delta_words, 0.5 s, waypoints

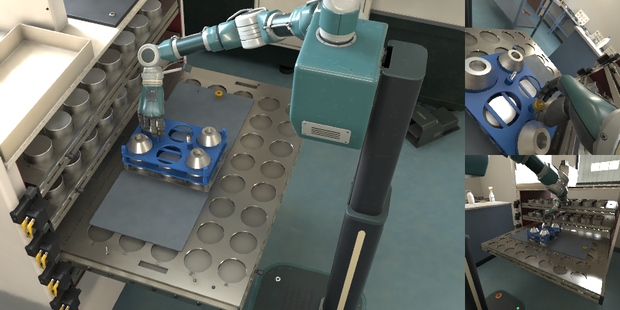R -214 1249 1272, -1 100 -6, 0 -6 -100, 26, tips 15 26 124, 24 67 125, 6 67 125, -10 40 67, -22 39 59. Base. Camera 1394, 1 73 68, 100 -1 0

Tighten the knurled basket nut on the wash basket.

R right 2 down 1 away 1 cw 33 close 22t503531488i497484495m500485494r500500497l501501498 B500500500
